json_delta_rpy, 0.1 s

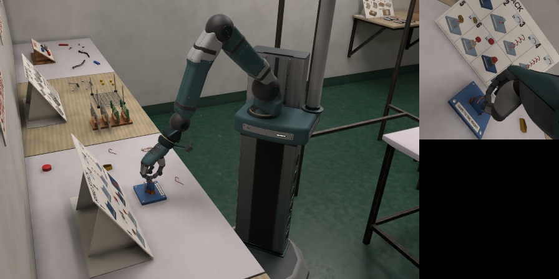R 489 -278 75, 3 -9 -100, 87 -50 7, 0, tips 18 37 107, 20 51 108, 6 44 74. Base. Camera 1541 435 916, -80 -37 -47, -42 91 2

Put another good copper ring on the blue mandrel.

{"arm": {"position": {"x": 1.1, "y": 2.6, "z": -0.3}, "rotation": {"roll": -1.0, "pitch": 1.3, "yaw": 2.5}, "thumb": {"thumb_x": 0.0, "thumb_y": 1.0, "thumb_z": 0.0}}}
